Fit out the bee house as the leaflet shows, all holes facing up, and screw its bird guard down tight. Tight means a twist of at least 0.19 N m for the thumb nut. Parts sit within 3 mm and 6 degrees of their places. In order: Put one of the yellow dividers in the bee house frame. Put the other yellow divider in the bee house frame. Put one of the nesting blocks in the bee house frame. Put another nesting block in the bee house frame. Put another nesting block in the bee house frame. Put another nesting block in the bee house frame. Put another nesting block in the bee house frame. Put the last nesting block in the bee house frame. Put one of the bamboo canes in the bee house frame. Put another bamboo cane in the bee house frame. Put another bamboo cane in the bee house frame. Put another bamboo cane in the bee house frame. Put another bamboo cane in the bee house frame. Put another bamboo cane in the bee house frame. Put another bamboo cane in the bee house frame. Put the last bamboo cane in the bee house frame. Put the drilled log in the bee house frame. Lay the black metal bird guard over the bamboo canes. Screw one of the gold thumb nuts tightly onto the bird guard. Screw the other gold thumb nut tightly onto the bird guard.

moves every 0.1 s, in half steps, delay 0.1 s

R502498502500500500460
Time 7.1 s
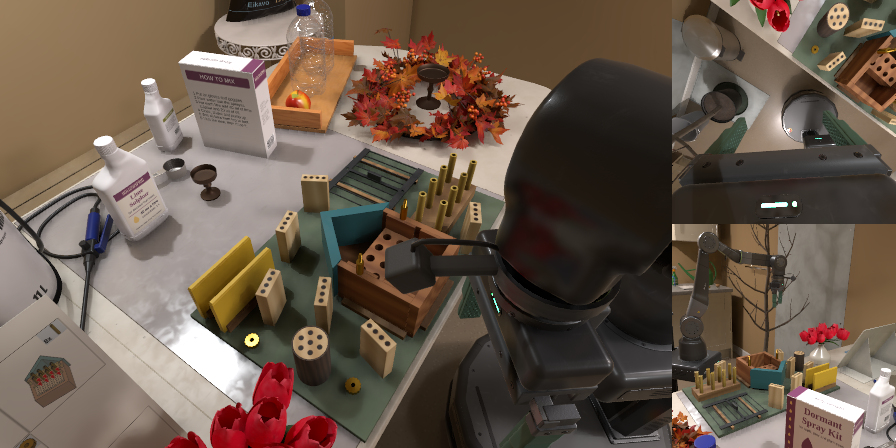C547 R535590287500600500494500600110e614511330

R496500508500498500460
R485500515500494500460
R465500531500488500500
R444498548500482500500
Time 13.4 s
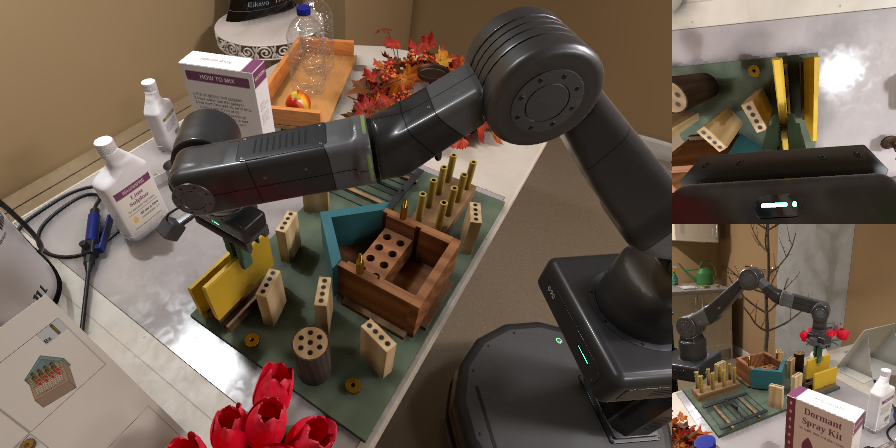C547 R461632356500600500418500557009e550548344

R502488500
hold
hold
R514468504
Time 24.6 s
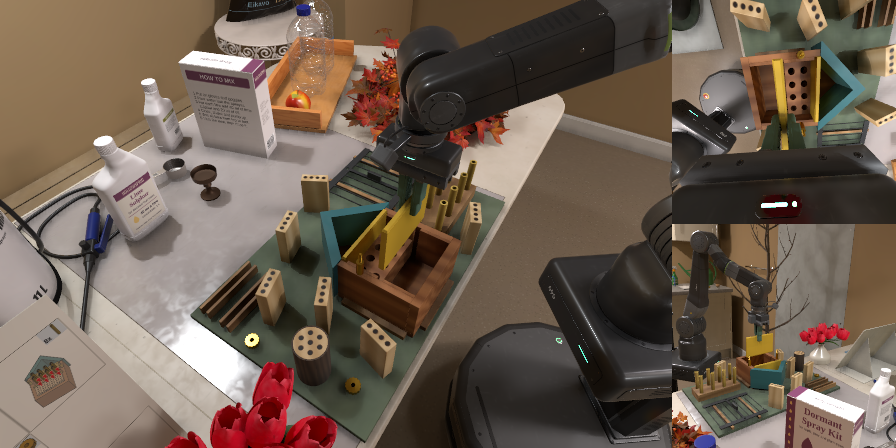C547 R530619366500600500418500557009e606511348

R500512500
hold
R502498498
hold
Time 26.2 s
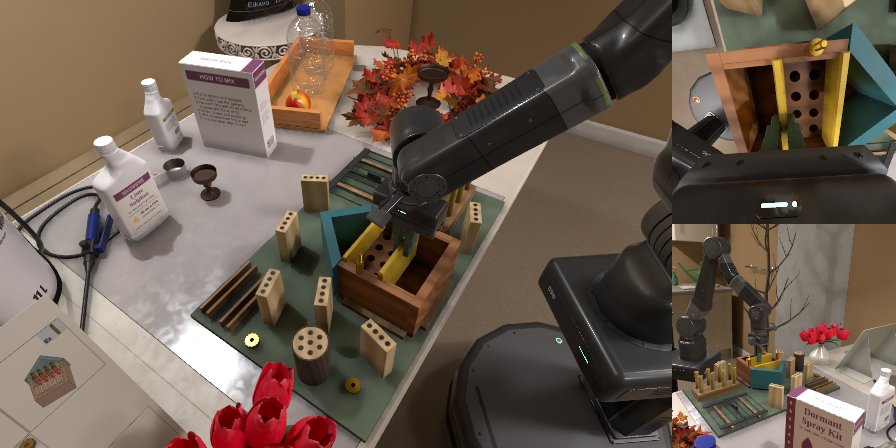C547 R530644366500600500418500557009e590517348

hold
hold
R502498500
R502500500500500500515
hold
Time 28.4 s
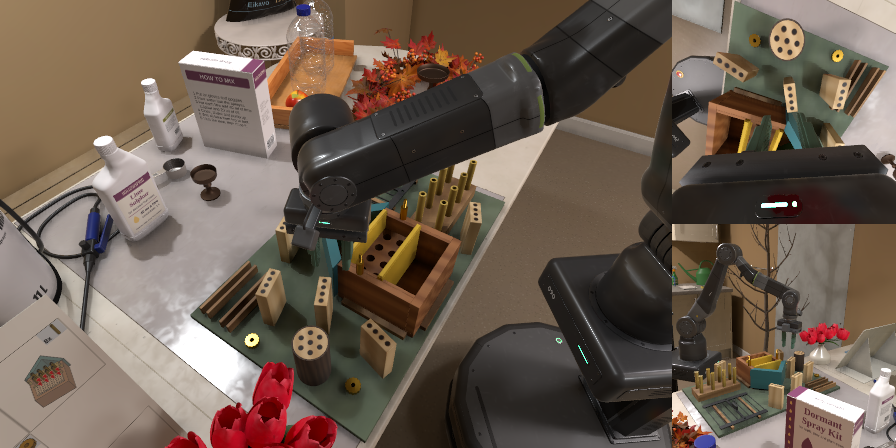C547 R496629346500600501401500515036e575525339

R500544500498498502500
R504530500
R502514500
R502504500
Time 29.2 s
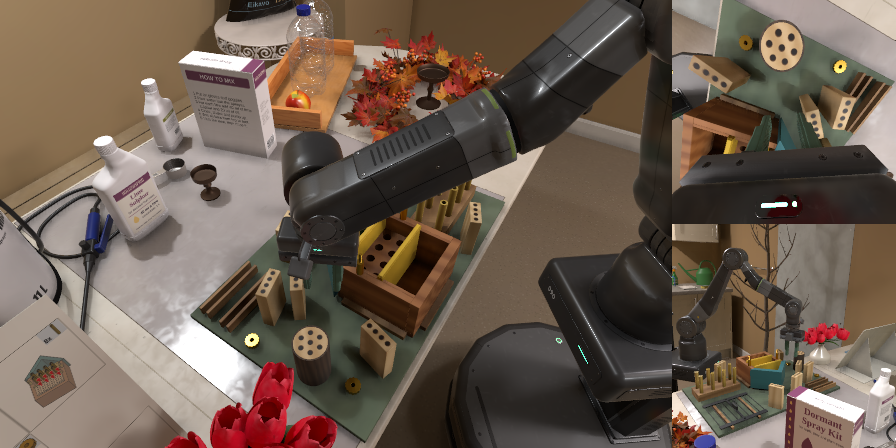C547 R495638345500600500401500513036e572528339

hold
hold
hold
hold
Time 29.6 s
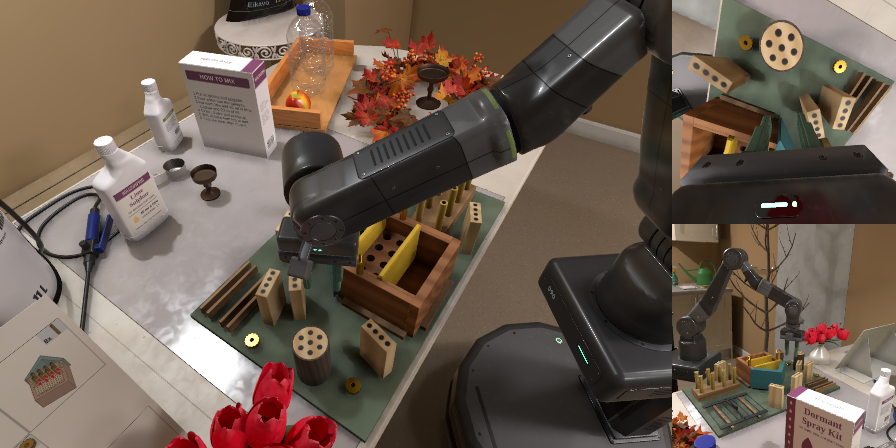C547 R495638345500600500401500513036e572527339

hold
R490494508500496500493
R477490515500488500500
R459492527500478500500
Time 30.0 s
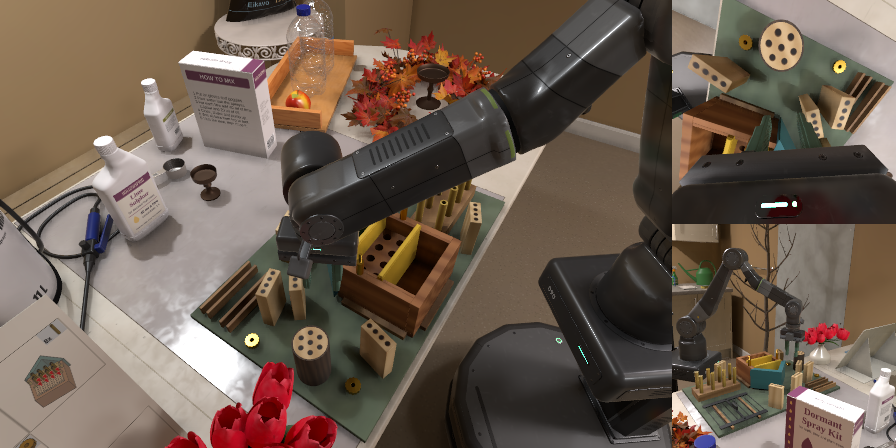C547 R493637346500600500401500510036e571529339

R449496534500474500500
R459504529500480500500
R477508515500486500500
R492504506
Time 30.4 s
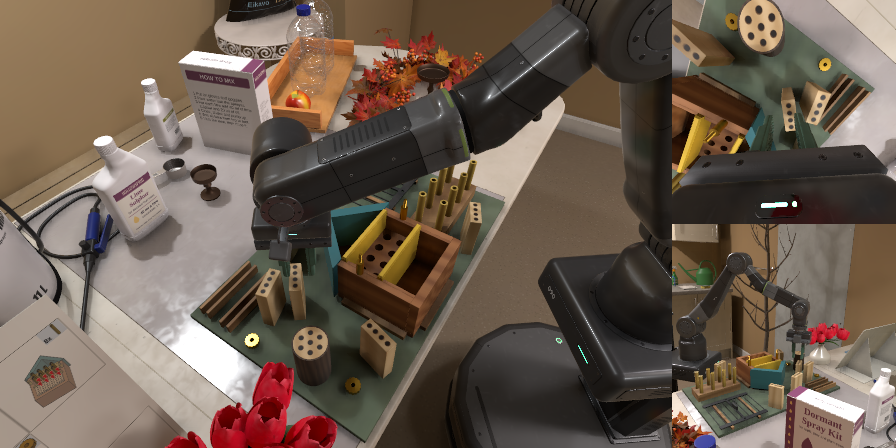C547 R485637352500600500400500495029e565533342

R498500502
hold
hold
R498508500
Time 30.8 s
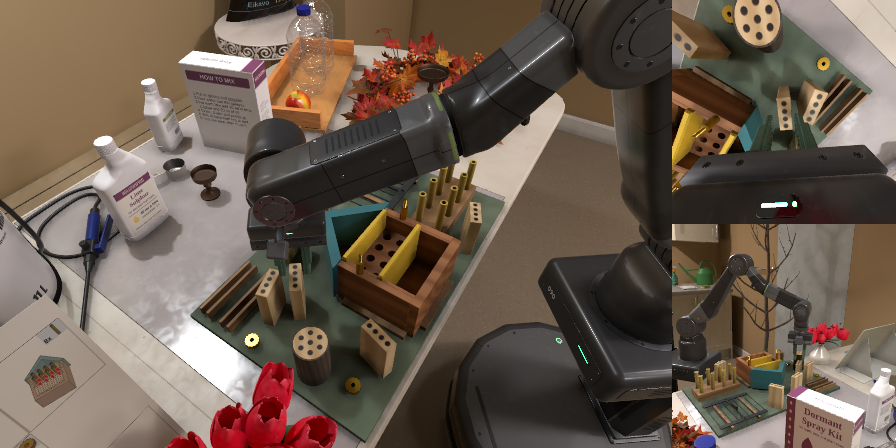C547 R484638353500600500400500492029e564534342

R496518502
R496524502
R500520500
R502512500
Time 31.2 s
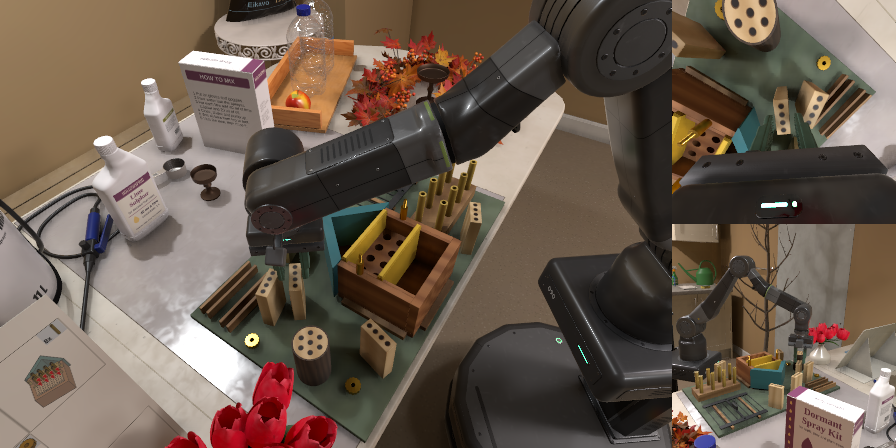C547 R482641353500600500400500492029e562536342

R502510500500500500471
hold
hold
hold
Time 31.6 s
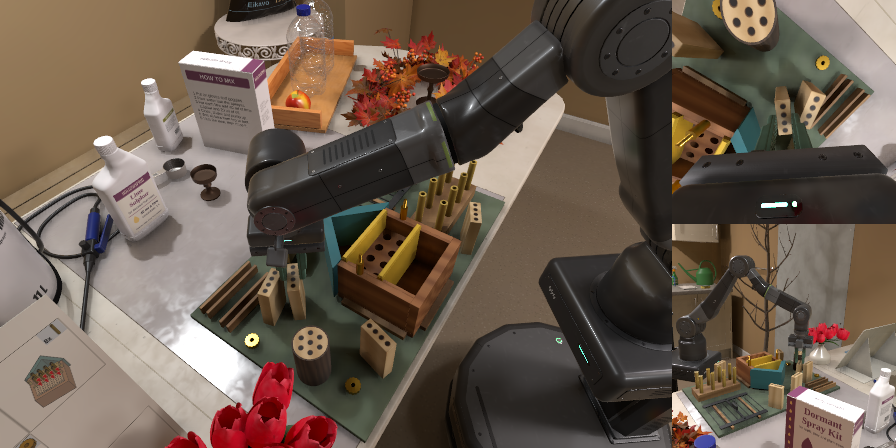C547 R482641353499600500400499492012e562536342

hold
hold
hold
R502502500
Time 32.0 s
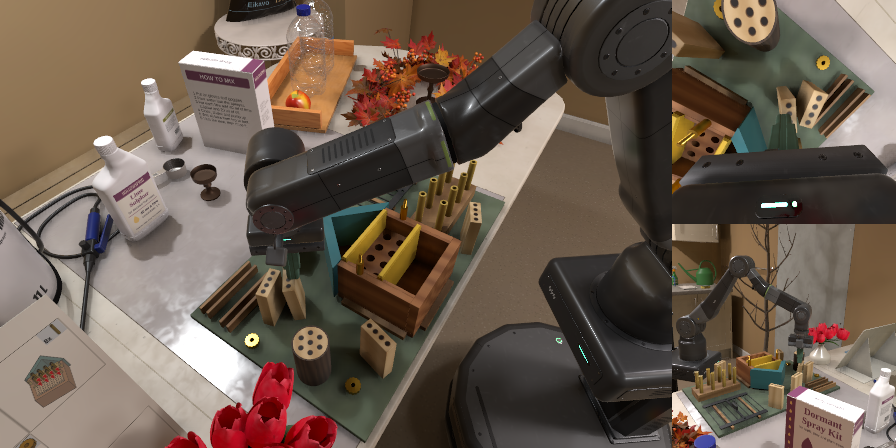C547 R483641353500600500400500492000e562536342

R502488500
R502462500
R504436500
R504428500
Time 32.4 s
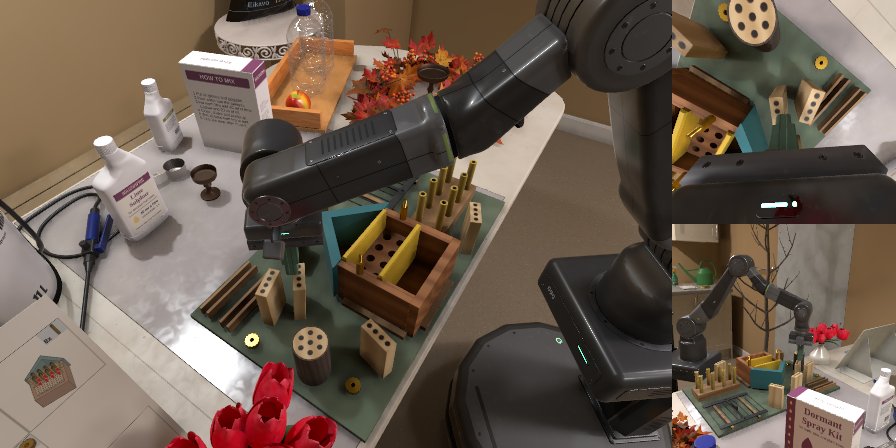C547 R482636353500600500400500492000e563535342

R502438500
R502462500
hold
hold
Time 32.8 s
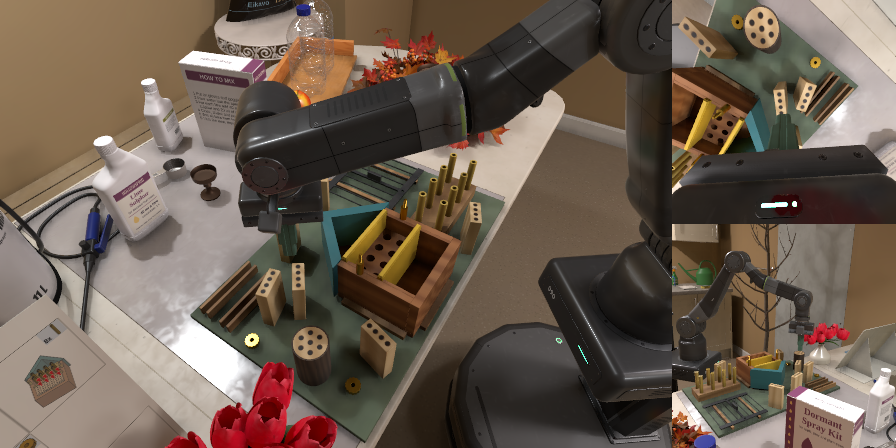C547 R483625353500600500400500492000e568531342

hold
hold
hold
R492500496500508500532
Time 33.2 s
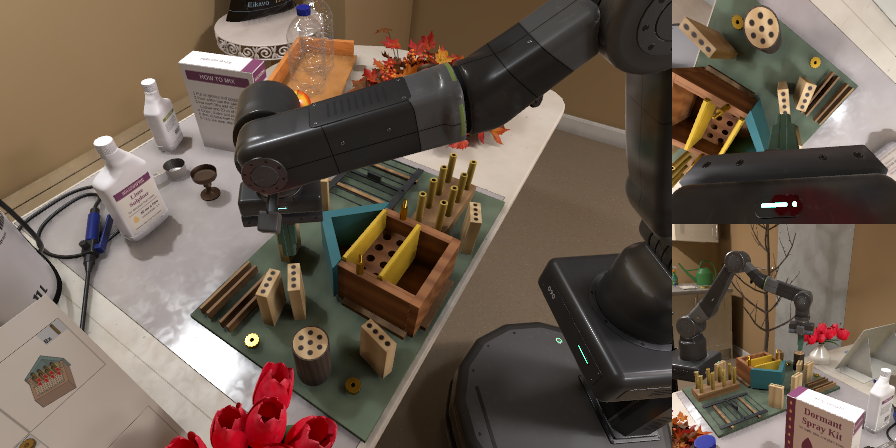C547 R483625353500600500400500492000e568531342

R482504493500520500500
R464516487500540500500
R455528484500552500500
R462540487500544500500
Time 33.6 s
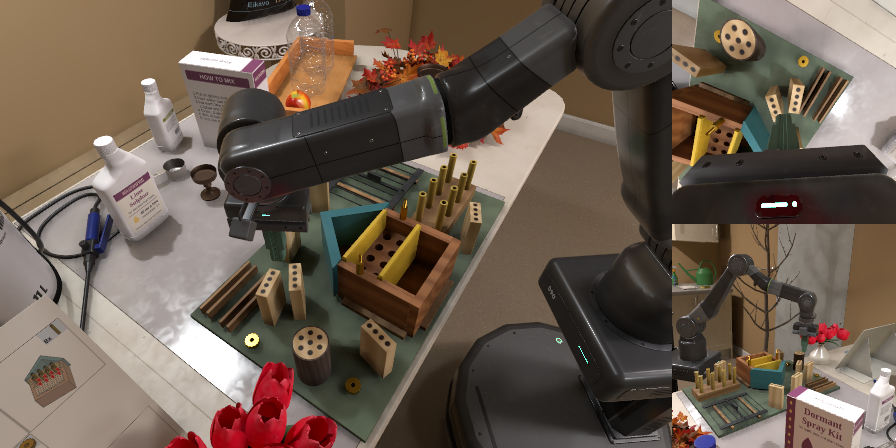C547 R477628351500600500401500514010e564534342

R478544493500528500500
R492536496500512502500
R498526498
R502512500
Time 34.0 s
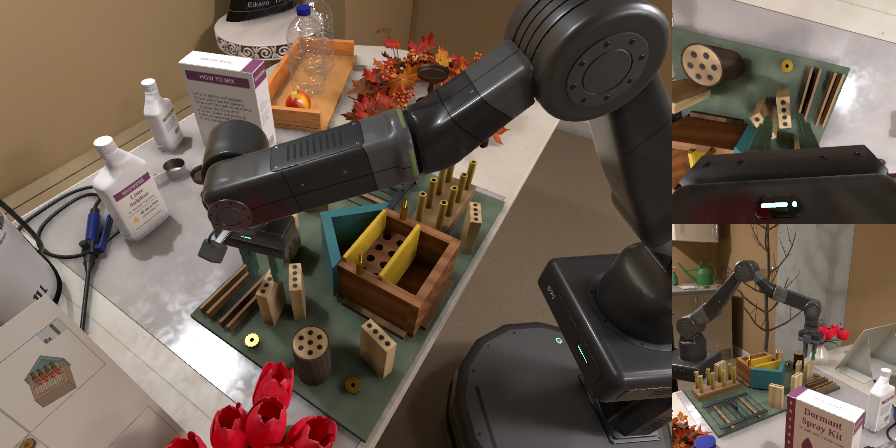C547 R472637350500600500405500532032e557541340

R502504502500500500500
R502498500
hold
R502500500
R502508500
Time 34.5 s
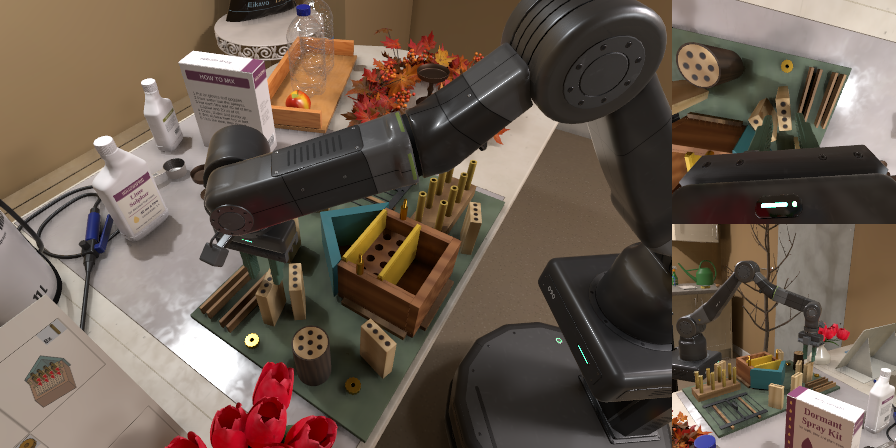C547 R472638350500600500405500532032e556541340

R502518502
R502522500
R502520500
R502510500
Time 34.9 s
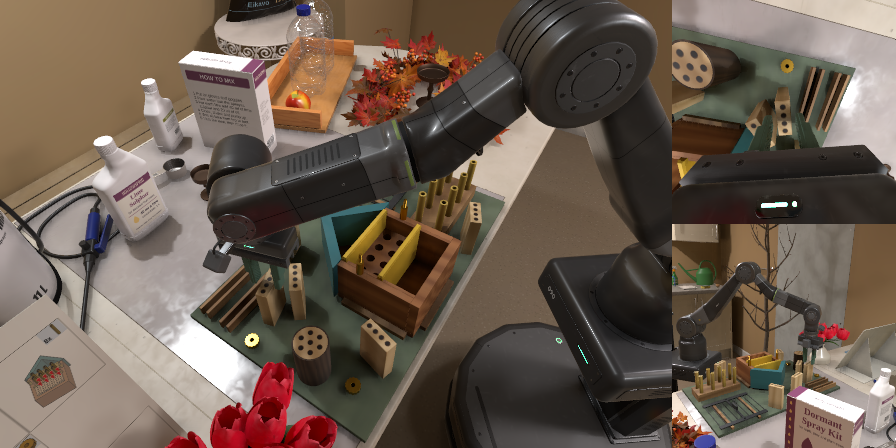C547 R472642350500600500405500531032e555542340

hold
hold
R502500500500502500468
hold
hold
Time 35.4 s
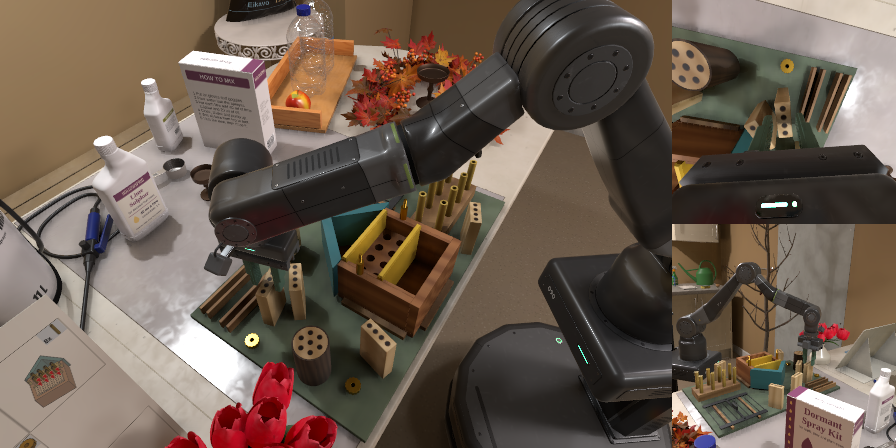C547 R472643350500600500405500532032e555543340

hold
hold
hold
R502492500
R502482500
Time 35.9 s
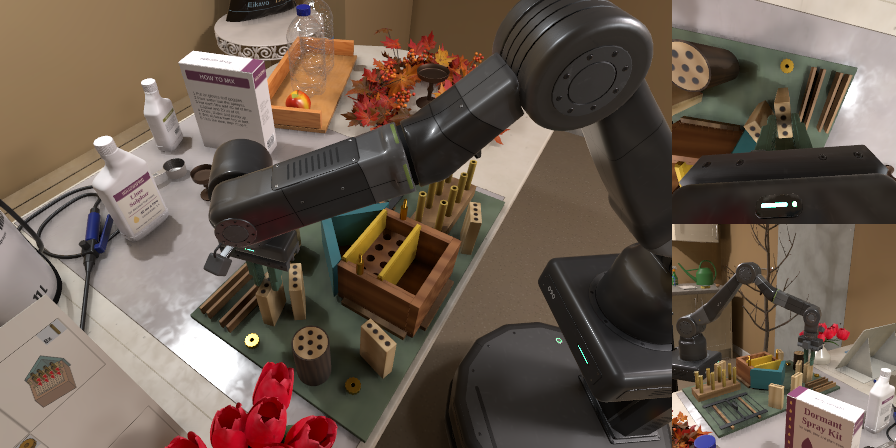C547 R472643350500600500405500532021e555543340

R500464500
R500442500
R500430500
R502432500
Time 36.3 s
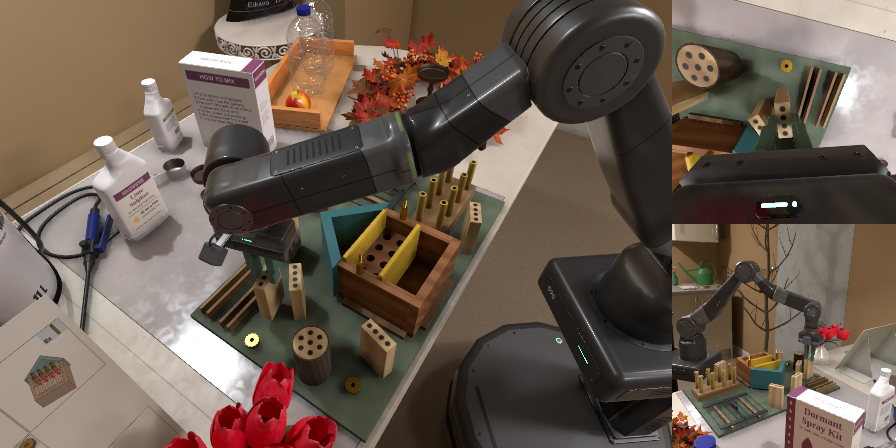C547 R472636350500600500405500532021e557541341

R502450500
R502476500
hold
hold
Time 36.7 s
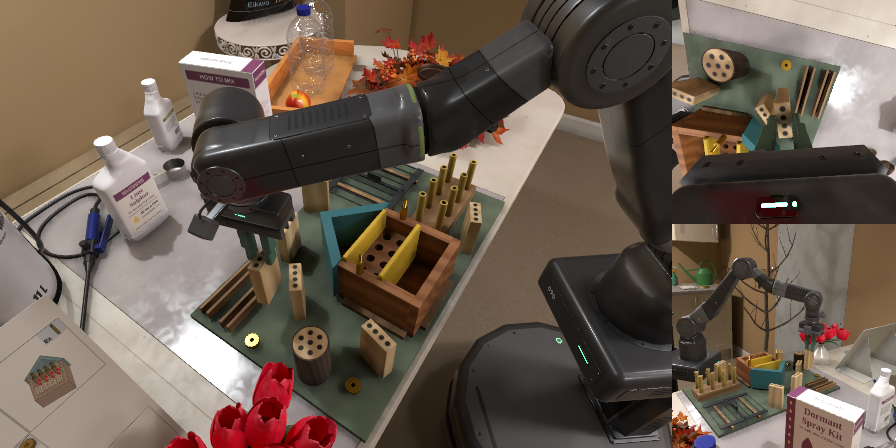C547 R472625350500600500405500532021e560538341

hold
R504464500500502500500
R510430498500508500500
R530404499500524500500
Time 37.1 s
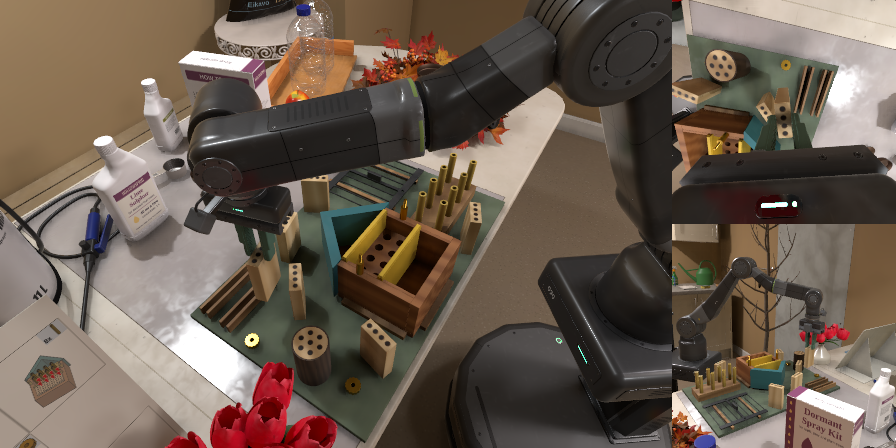C547 R472620350500600500406500534021e560537341

R550402500500544500500
R574422501500566500500
R590456501500582500500
R596480499500590500500
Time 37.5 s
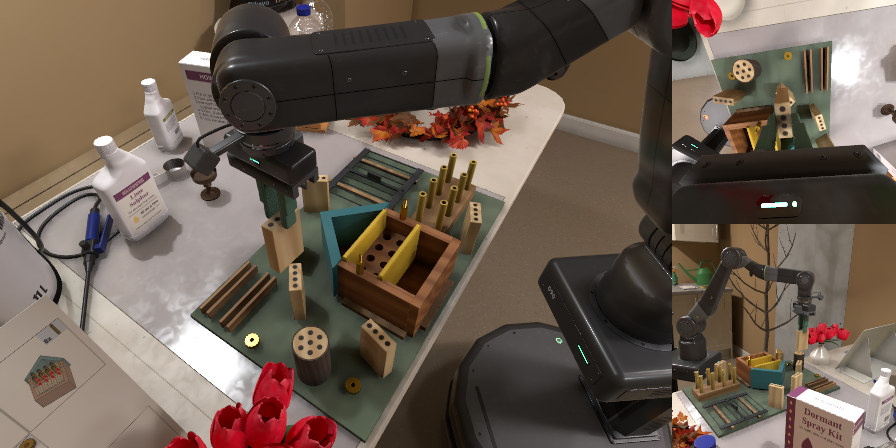C547 R487602350499600500432500573021e578524342

R598492499500592498500
R598498499500590498500
R598498499500590498500
R598500499500592500500
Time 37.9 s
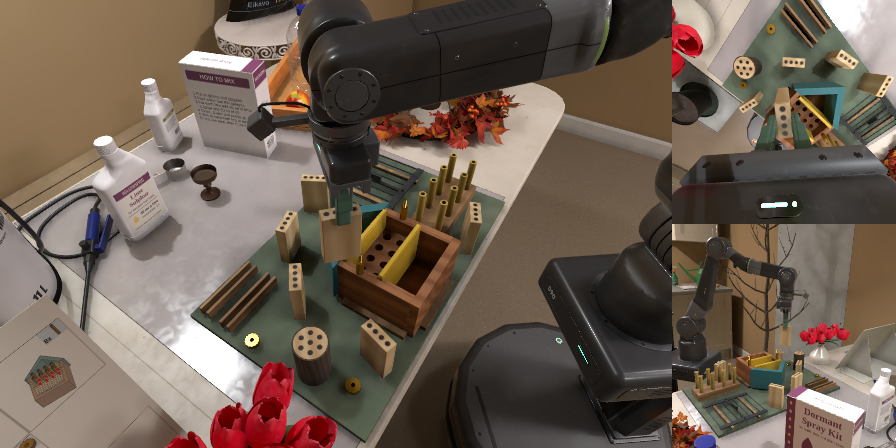C547 R506601349500600500486500599021e592516342

R594504499500590500500
R584516499500580500500
R570528500500566498500
R542542501498538498500
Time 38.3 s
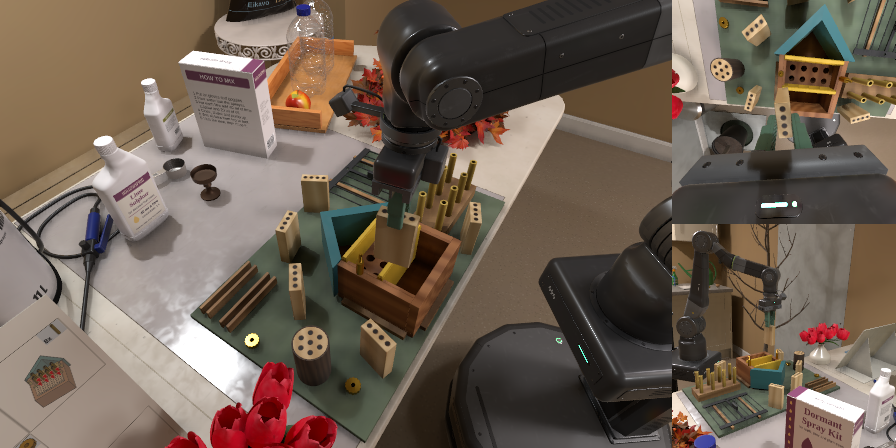C547 R525604349500600501547500588021e609510343

R516550501498514500500
R502544500500504500500
R500528500
R502514500
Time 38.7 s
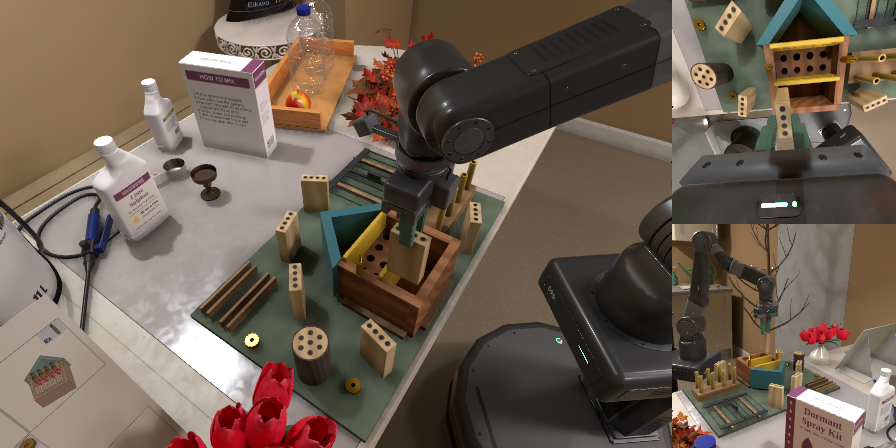C547 R528614349500600500557500582021e610510343

hold
hold
hold
R500504502
R502512502
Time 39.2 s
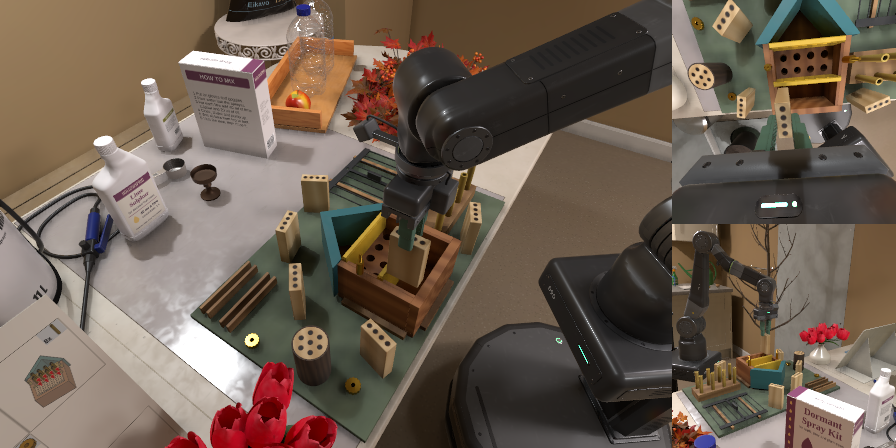C547 R528615349500600500557500582021e609511343

R502518500
R502522500
R502534500
R502546498
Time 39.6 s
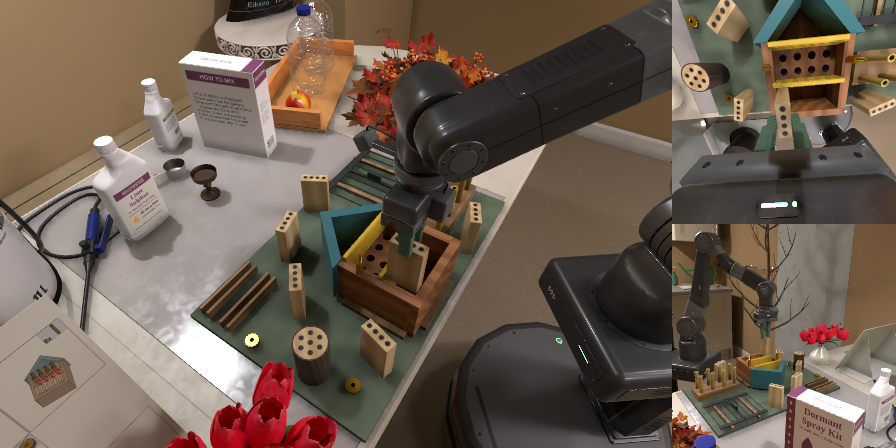C547 R528621349500600500557500582021e605511343

R500558496
R500562496
R502560498
R502550500
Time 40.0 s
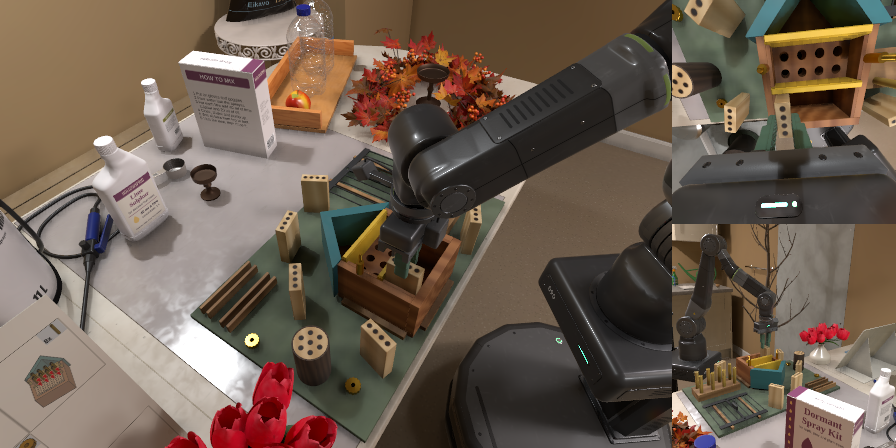C547 R528633348500600500557500582021e599513342

R502534500
R500520500
hold
R502500500
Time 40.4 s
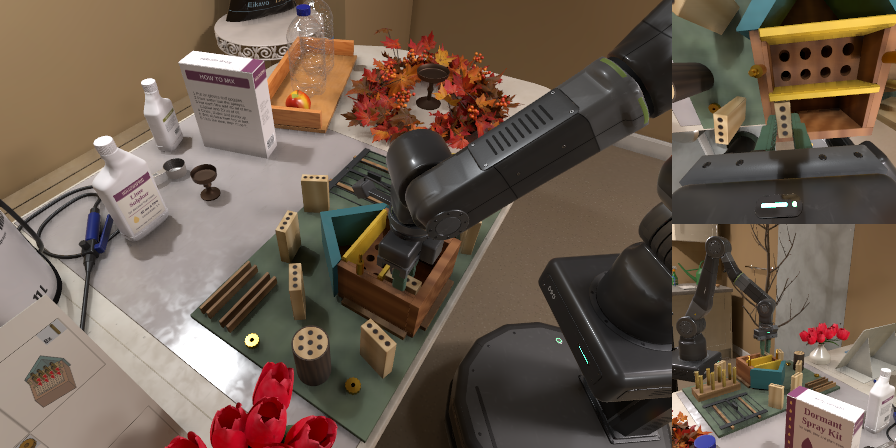C547 R528640348500600500557500582021e593516341

hold
hold
R502498500500498500514
R502500500500498500509
hold
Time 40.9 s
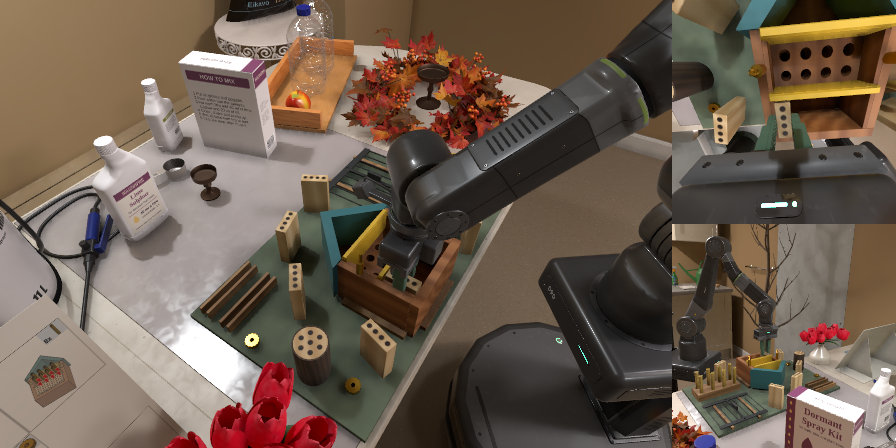C547 R528640348500600500557500582021e593516341

hold
hold
hold
hold
hold
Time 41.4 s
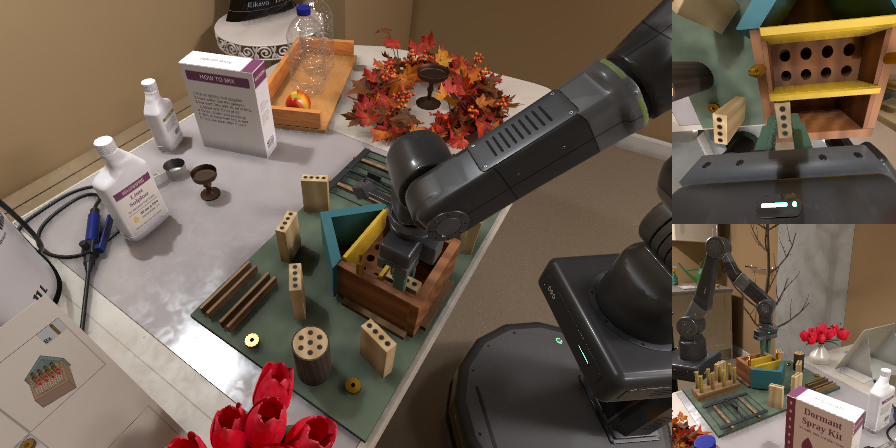C547 R528640348500600500557500582029e593516341

R500496498
R498484496500502500500
R494472488500506500507
R479464459500514500500
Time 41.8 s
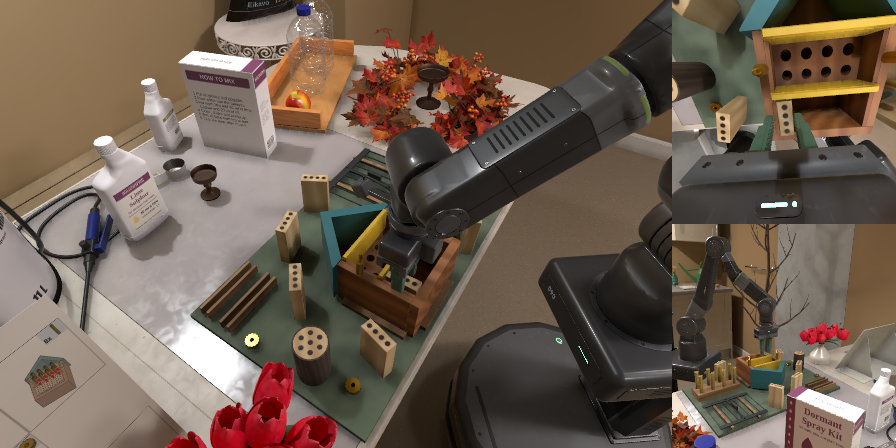C547 R527637347500600500558500581030e595515341

R467468427500524500500
R459482410500530500500
R459498412500530500500
R470510437500520500500
